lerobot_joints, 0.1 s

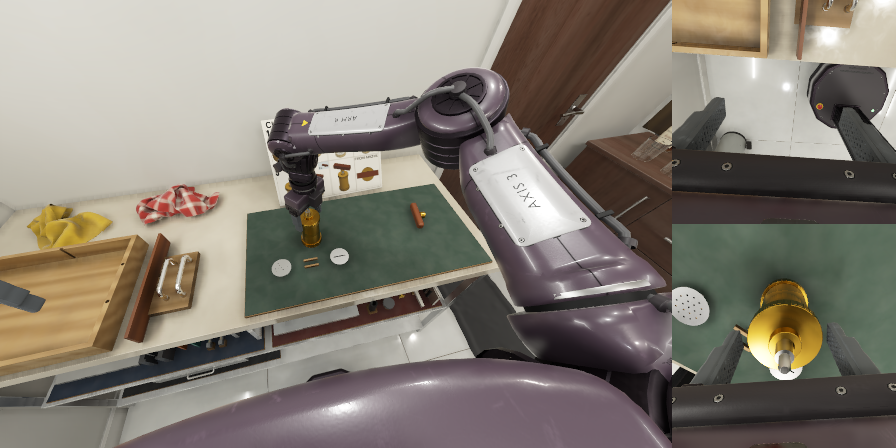R joints 105 3 -121 66 -68 25 110, 568 -24 128, 0 0 -100, 70 -72 0, 80. L joints 16 123 -12 113 -83 31 106, 341 472 292, 0 0 -100, 0 -100 0, 110. Torso joints 804. Base. Head -12 51. Camera 130 -13 633, 61 -13 -78, -21 -98 0
{"right_j1.pos": 104.9, "right_j2.pos": 2.9, "right_j3.pos": -120.7, "right_j4.pos": 66.5, "right_j5.pos": -67.9, "right_j6.pos": 25.0, "right_j7.pos": 110.3, "right_grip.pos": 73, "left_j1.pos": 16.5, "left_j2.pos": 122.6, "left_j3.pos": -12.0, "left_j4.pos": 112.7, "left_j5.pos": -83.2, "left_j6.pos": 31.3, "left_j7.pos": 106.5, "left_grip.pos": 100, "t1.pos": 804.3, "forward.pos": 0.0, "left.pos": 0.0, "turn_left.pos": 0.0, "pan.pos": -11.9, "tilt.pos": 51.0}

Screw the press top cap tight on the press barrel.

{"right_j1.pos": 108.5, "right_j2.pos": 1.1, "right_j3.pos": -127.3, "right_j4.pos": 68.4, "right_j5.pos": -61.3, "right_j6.pos": 30.0, "right_j7.pos": 85.9, "right_grip.pos": 73, "left_j1.pos": 16.4, "left_j2.pos": 122.5, "left_j3.pos": -12.1, "left_j4.pos": 112.8, "left_j5.pos": -83.2, "left_j6.pos": 31.2, "left_j7.pos": 106.5, "left_grip.pos": 100, "t1.pos": 804.9, "forward.pos": -0.1, "left.pos": -0.2, "turn_left.pos": 0.0, "pan.pos": -11.7, "tilt.pos": 50.9}
